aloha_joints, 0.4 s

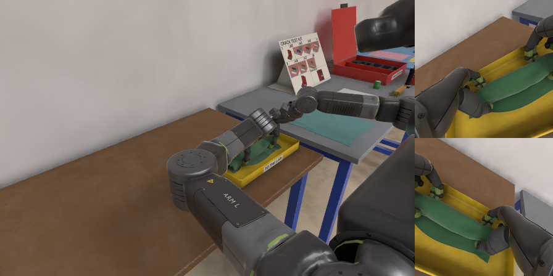R joints 80 68 -73 99 73 -53 35, 568 -333 821, -1 20 -98, 100 3 0, 35, tips 15 22 125, 24 72 125, 7 72 126, -10 40 66, -22 39 60. L joints 94 -7 -90 72 -132 75 -89, 563 -184 821, 1 -20 -98, -100 -4 0, 35, tips 15 -22 124, 23 -72 125, 7 -72 125, -10 -41 66, -21 -39 60. Torso joints 181. Base. Camera 46 420 1353, 65 -58 -50, -67 -75 0
[1.636, -0.130, -1.570, 1.255, -2.310, 1.309, -1.556, 0.37, 0.015, -0.022, 0.124, 0.023, -0.072, 0.125, 0.007, -0.072, 0.125, -0.010, -0.041, 0.066, -0.021, -0.039, 0.060, 1.400, 1.194, -1.267, 1.730, 1.274, -0.921, 0.607, 0.36, 0.015, 0.022, 0.125, 0.024, 0.072, 0.125, 0.007, 0.072, 0.126, -0.010, 0.040, 0.066, -0.022, 0.039, 0.060, 0.181, 0.000, 0.000, 0.000]

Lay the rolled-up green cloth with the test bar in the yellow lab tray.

[1.636, -0.128, -1.570, 1.259, -2.310, 1.311, -1.554, 0.24, 0.015, -0.028, 0.124, 0.023, -0.065, 0.125, 0.007, -0.066, 0.125, -0.010, -0.041, 0.066, -0.021, -0.039, 0.060, 1.400, 1.194, -1.267, 1.730, 1.275, -0.922, 0.607, 0.12, 0.015, 0.030, 0.125, 0.024, 0.064, 0.125, 0.007, 0.064, 0.125, -0.010, 0.040, 0.067, -0.021, 0.039, 0.059, 0.181, 0.000, 0.000, 0.000]
